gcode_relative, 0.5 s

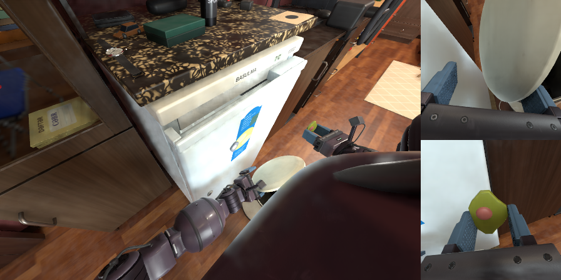R 360 -582 643, 93 -29 -24, -29 -96 5, 49. L 398 -350 465, -7 -94 -33, -85 23 -47, 94. Camera 362 -49 1064, 45 -40 -80, -66 -75 0

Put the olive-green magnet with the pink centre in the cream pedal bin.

T1 G91 G1 X-97.4 Y-3.1 Z-65.7 A4.1 B11.5 C-15.6 S38.9
T2 G91 G1 X-0.1 Y-0.1 Z0.0
